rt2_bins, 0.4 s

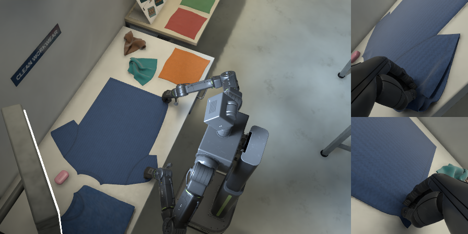R 480 -326 812, 0 0 -100, 100 0 0, 0, tips 13 36 102, 17 48 104, 4 48 104, -10 45 102, -24 47 92. L 360 177 813, 0 0 -100, -99 10 0, 0, tips 13 -38 102, 18 -47 105, 5 -43 102, -10 -44 102, -23 -45 92. Base. Camera 32 719 2641, 17 -46 -87, -92 -39 3

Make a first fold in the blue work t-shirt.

0 128 128 128 128 128 128 255 128 129 127 128 127 128 128 128 128 128 127 128 128 128 128 129 128 128 128 128 128 255 128 127 128 128 130 127 127 129 128 128 130 128 128 130 128 128 128 128
